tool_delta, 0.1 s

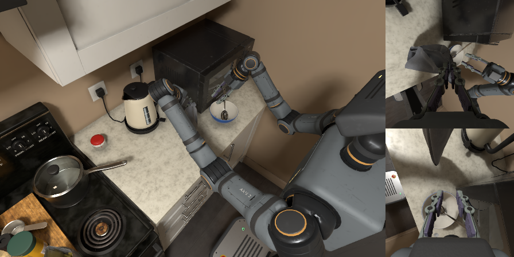R 147 721 781, -50 86 -4, -50 -25 83, 31. L 4 652 673, 38 74 56, 48 -67 57, 3. Camera 1816, 3 78 63, 100 -4 0

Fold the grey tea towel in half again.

R500500500 L499549472492501499497
